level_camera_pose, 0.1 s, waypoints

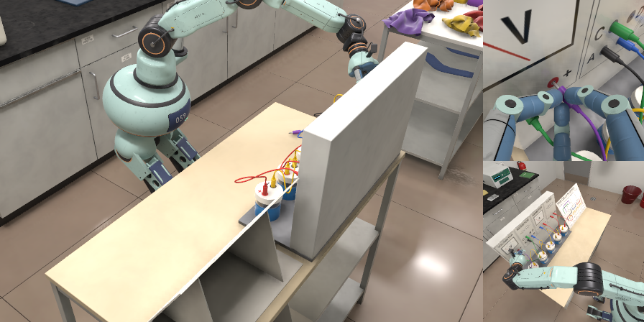R 413 763 1315, 19 49 -85, -92 40 3, 5, tips 0 -10 145, 10 4 145, -10 4 145. Base. Camera 984, 1 61 79, 100 -2 0
R603691579519549415408540503005t500500500i500500500m500500500 B500500500

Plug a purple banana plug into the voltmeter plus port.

R603691579519549415408540503025t500491502i507507502m492508502
